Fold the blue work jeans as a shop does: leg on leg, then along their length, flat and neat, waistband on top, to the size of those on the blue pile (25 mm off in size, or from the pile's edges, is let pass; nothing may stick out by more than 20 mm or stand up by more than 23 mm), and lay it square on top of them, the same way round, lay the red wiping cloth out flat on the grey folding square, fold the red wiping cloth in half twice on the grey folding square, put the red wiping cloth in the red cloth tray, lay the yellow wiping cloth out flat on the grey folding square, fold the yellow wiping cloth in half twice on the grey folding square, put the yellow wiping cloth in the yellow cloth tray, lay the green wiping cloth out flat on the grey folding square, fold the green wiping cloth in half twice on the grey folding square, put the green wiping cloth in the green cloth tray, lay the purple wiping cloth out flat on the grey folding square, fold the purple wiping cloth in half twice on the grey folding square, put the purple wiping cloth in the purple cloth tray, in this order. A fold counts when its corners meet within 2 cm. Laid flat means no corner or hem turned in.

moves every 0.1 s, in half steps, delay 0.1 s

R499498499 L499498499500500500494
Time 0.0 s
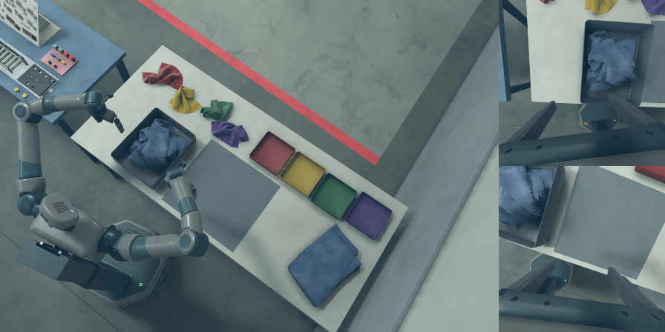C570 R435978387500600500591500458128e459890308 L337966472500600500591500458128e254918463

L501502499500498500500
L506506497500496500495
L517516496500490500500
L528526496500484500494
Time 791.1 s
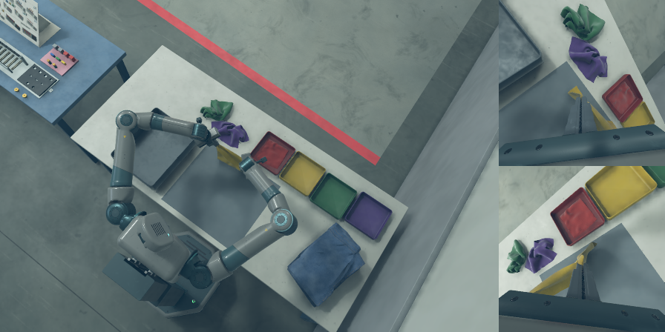C570 R519996428506595532524530407003e555909334 L475996461528595516585468541002e371919455

R457578434488502508500 L455578434488498508500
R459576435488502508500e506534508 L455576434489498509500
R459574435488504508500 L457576434489498509500
R457572434488502508500 L455574434489498509500e503532506
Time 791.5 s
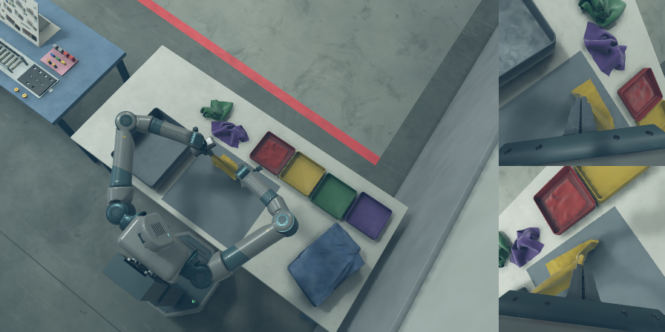C570 R513999418502596526522525406003e556914334 L468999451524596510586474544002e369924456

R455572434488502508500 L455574434488498510500
R455570434486502506500 L455572434491498510500
R454572431487502505500 L453574433491496510500
R453568430487502505500 L453572433491496510500
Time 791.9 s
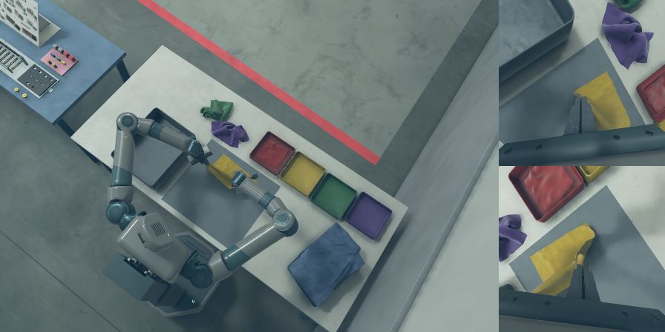C570 R506999409499598520519520404003e557919336 L461999441519598505587481546002e369929457

R451568429489502506500e498540514 L453570430489498509500
R450566427488504508500 L451566429491498510500e504538504
R448566426486502506500 L448562426489498512500
R448560426485502505500 L444558425489498512500
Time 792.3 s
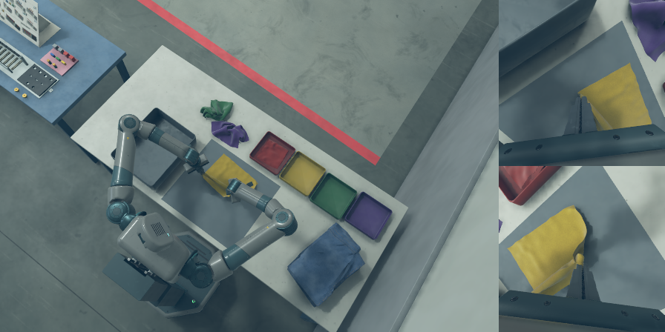C570 R499999398496599514518514403003e557925338 L454999431514599500587487548002e369936457

R450554427485500505500 L447552427489498512500
R464536445 L461538445492500509500
R479520467 L477520468
hold
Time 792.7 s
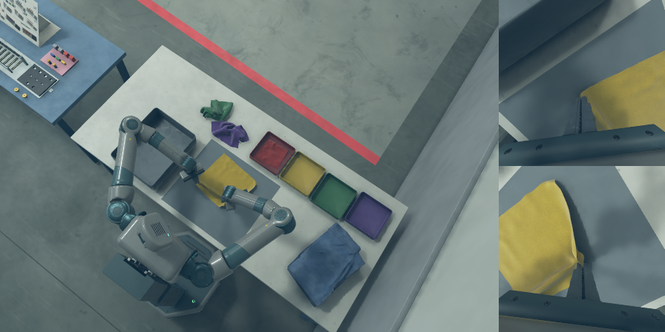C570 R491999388494600506517507402003e556931341 L446999420508600495587495550002e369941458

hold
hold
hold
R498502496 L497500497501500501500
R497506494499502499500 L497504497e511494499
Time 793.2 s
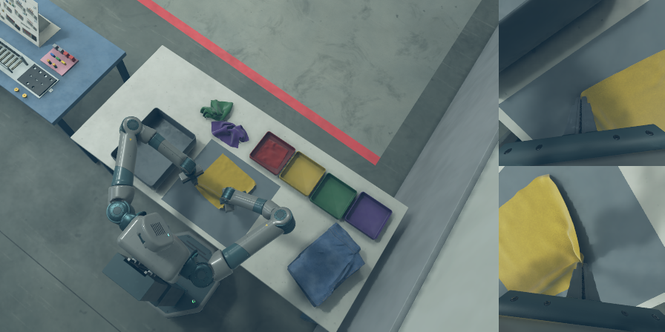C570 R490999386493600505517506402003e556932341 L445999419507600494587497549002e369942458

R497510492497502497500 L496508496503500503500
R497514492497500494500 L497512494504500504500
R497516492 L495514493
R494514492498500496509 L494514492502500504514
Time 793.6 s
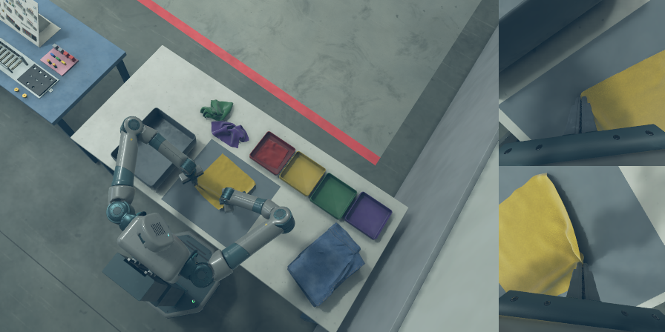C570 R490999385494600504516505401003e556933342 L444999418506600495587497549002e371941458

R495510490 L492508490501500501507
R495504487499500499513 L491504489501500501509
R499500483 L488500489
R500498479500500500513 L487498491500500500510
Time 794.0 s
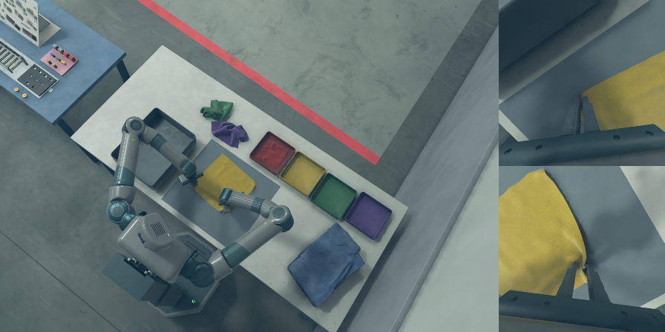C570 R489999384496600503516504401025e555934344 L443999417505600497587498549019e372943458

R503498476 L484496491
R504498474500500500513 L484496491500500500510
R506498476 L484498491
R506498478500500500504 L485496492500500500503
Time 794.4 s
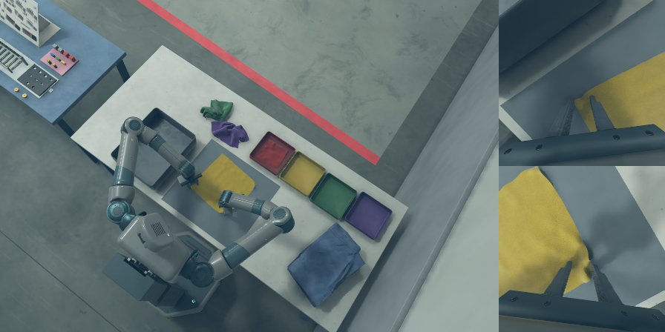C570 R490999381496600503516504401050e556934342 L441999416505600497587498549039e371943458

R504494484 L488492492
R502488489e503488494 L491486495
R500474492 L493472496
R500460494 L496460496
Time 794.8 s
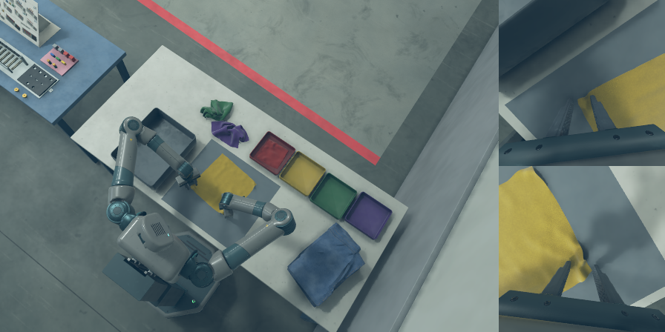C570 R490999378496600503517504401054e557934340 L439999415505600496587498549042e369942458

R498448493 L496446496
R498438496 L497438494
R498428496 L498426496
R498422496e498440482 L498422496
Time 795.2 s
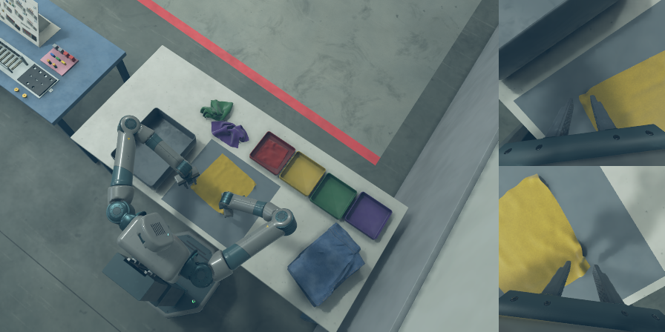C570 R490999378496600503516504401054e557928339 L439999415505600497587498549042e367938458

R497426497 L500426497e493448493
R497438497 L500438497
R497458497 L500460497
R500478497
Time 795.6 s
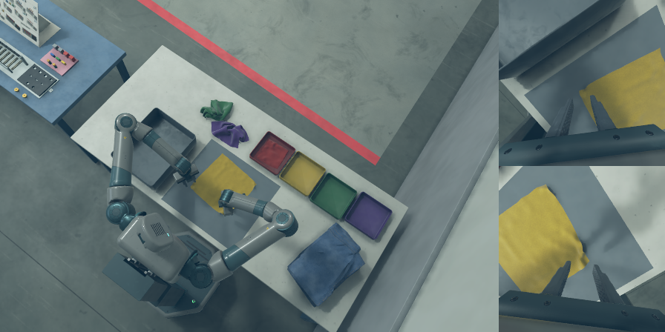C570 R490999377496600503516504401054e557920336 L438999415505600497587498549042e366930457

hold
hold
hold
hold
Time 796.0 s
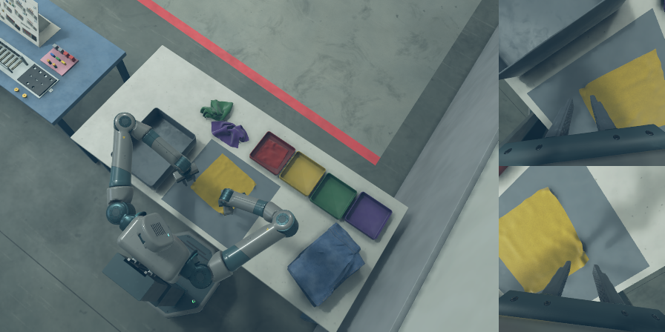C570 R490999377496600503517503401054e557918335 L439999415505600496587498549042e365929456

hold
hold
R500498497
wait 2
R499508501500502500509
R496518507499502499519
R494534516498504496500
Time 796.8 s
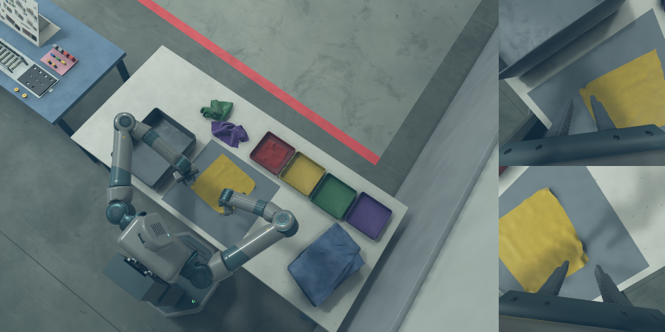C570 R490999377496600503516503401074e557918335 L438999415505600496587498549042e365929456

R493546523497506494509
R490558529497508494500
R490568532497508494510
R490568529498508496500e474548549
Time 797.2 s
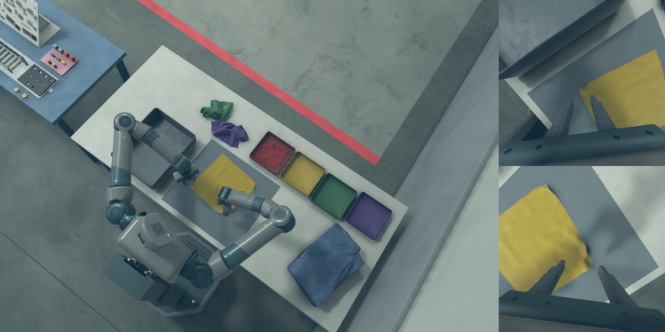C570 R489999381499600501513501401093e555922341 L438999415505600496587498549042e365929456

R493562523
R495550514500504497500
R496542507
R499536501
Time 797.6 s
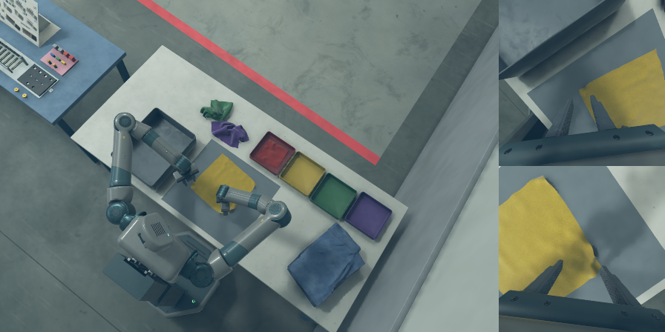C570 R488999385500600500510500400092e551929348 L438999415505600496587498549042e365929456

R501532499
R503524500
R501516499501500501504
R500510497
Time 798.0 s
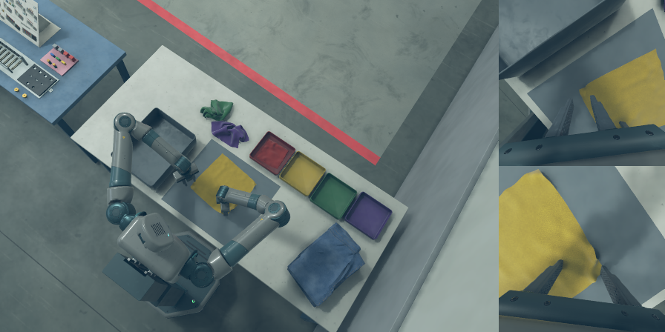C570 R488999385501600500510500400094e550933349 L438999415505600496587498549042e365929456

R501508496500500500504
R500508494
R501506493500500500504
R501506490
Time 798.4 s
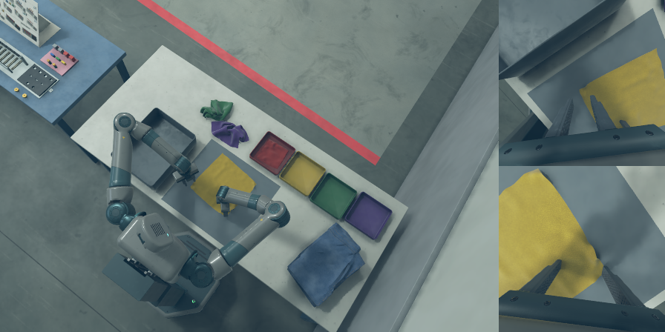C570 R488999385501600500510500400104e551934349 L438999415505600496587498549042e365929456

R504506487500500500505
R502506486
R502506486500500500504
R502506486
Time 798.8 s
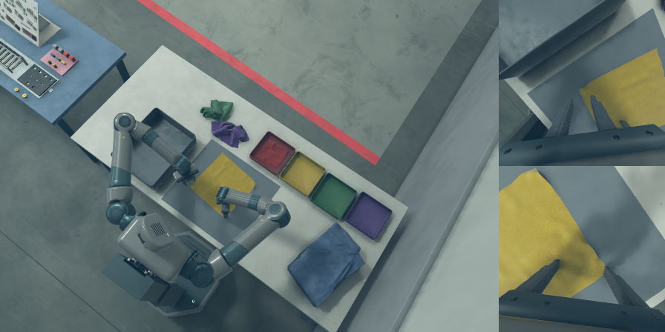C570 R488999384501600500510500400113e551934348 L438999415505600496587498549042e365929456

R502506489500500500504
R502506489
hold
R502504491
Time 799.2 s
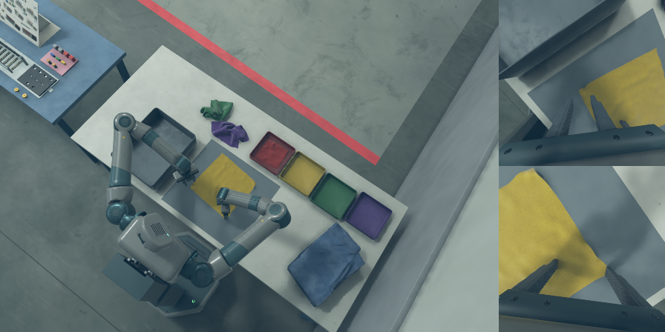C570 R488999383501600500510500400117e552934348 L438999415505600496587498549042e365929456

hold
R501502493
R501500493
R500498494
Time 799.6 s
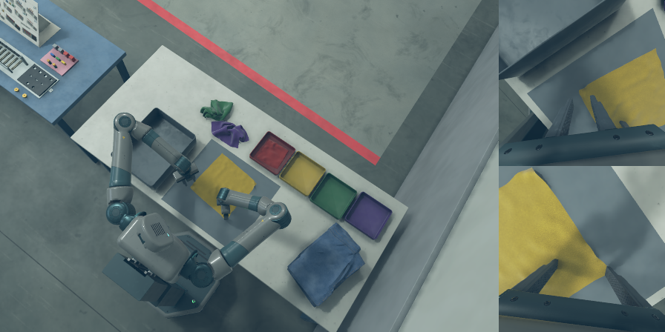C570 R489999383501600500510500400117e552934347 L438999415505600496587498549042e365929456

R500494494
R498480496e499482499
R498464496
R497442497
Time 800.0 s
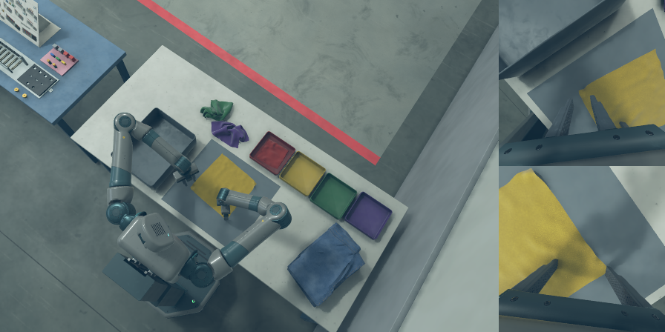C570 R489999382501600500510500400117e552933347 L439999415505600496587498549042e365929456

R497430497
R497430497
R500442497
R499462499
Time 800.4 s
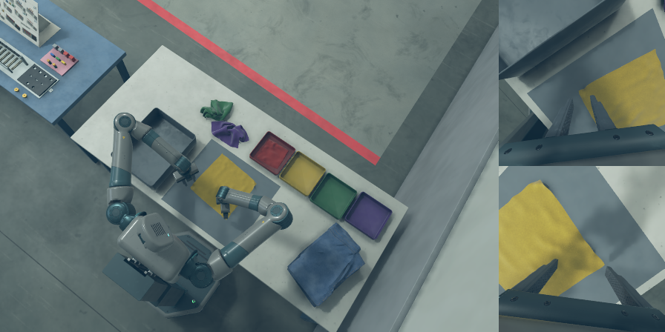C570 R488999382501600500510500400117e552926345 L438999415505600496587498549042e365929456

hold
hold
hold
hold
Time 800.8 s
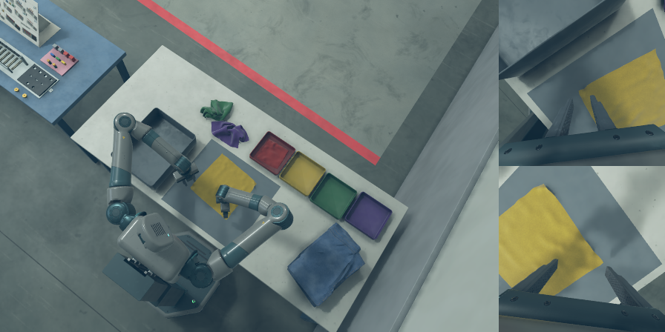C570 R488999382501600500510500400117e552923344 L438999415505600496587498549042e365929456

R502502491500500500480 L503504497501506501503
R504504484500500500460 L506512497503514503495
R506510473500500500470e509504490 L510524498503526503500
R507514463500500500478 L515536498504538504500
R507518457 L517546499504544504500
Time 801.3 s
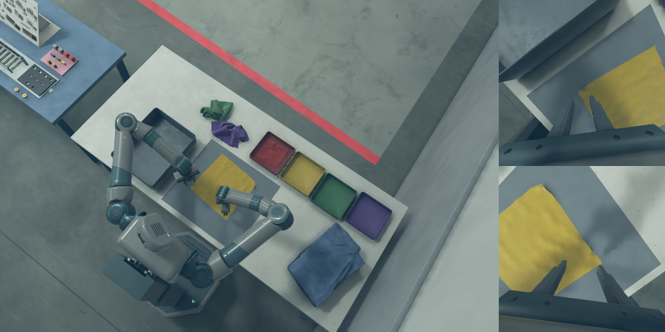C570 R489999381501600500510500400075e553923343 L439999414503600497590498544037e367929457

R506520454500500500480 L518552501504546504495
R505522462 L516554501504540504500
R504524469 L513554501503532503500
R502528480e514540491 L507550498501520501500e528528502
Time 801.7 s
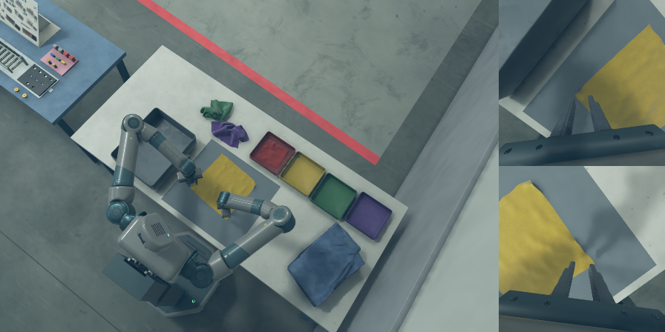C570 R490999374501600500510500400034e555925341 L442999415500600499598500522032e374934457

R501534487e517558491 L504546498
R500538494 L501542499
R501538499 L501538496501502499500
R503534500 L500532497
